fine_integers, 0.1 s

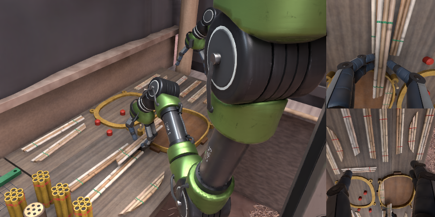R 418 -540 164, 0 0 -100, -99 10 0, 126, tips 0 -75 146, 12 74 147, -12 74 147. L 436 -104 46, 5 0 -100, 99 -14 5, 26, tips 0 23 145, 12 -21 147, -12 -21 146. Base. Camera 52 601 675, 34 -78 -53, -90 -43 5
41752,-53968,16380,21048,-23317,-71,12610,0,-7485,14559,1151,7363,14674,-1152,7364,14674,43612,-10422,4584,23408,20426,576,2620,0,2253,14500,1152,-2088,14651,-1151,-2066,14639,0,0,0

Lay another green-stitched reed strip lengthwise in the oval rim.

41755,-53969,16374,21047,-23315,-66,12610,0,-7483,14560,1151,7360,14675,-1152,7360,14675,43451,-12254,4567,23306,20343,721,1135,0,2016,14434,1152,-1923,14539,-1152,-1803,14563,8,9,1
